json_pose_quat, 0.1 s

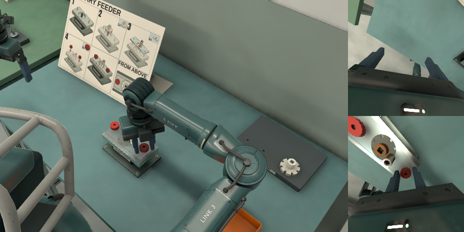R 417 -64 89, 0 0 -100, 61 -79 0, 34. L 473 396 179, 0 0 -100, 0 -100 0, 110. Base. Camera -116 -350 874, 63 23 -74, 35 -94 0
{"right": {"position": [0.417, -0.064, 0.089], "rotation": [0.000, 0.947, 0.321, -0.001], "gripper": 0.034}, "left": {"position": [0.473, 0.396, 0.179], "rotation": [0.000, -1.000, 0.000, 0.000], "gripper": 0.110}, "base": [0.000, 0.000, 0.000]}

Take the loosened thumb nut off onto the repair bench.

{"right": {"rotation": [0.000, 0.990, 0.143, -0.001]}}
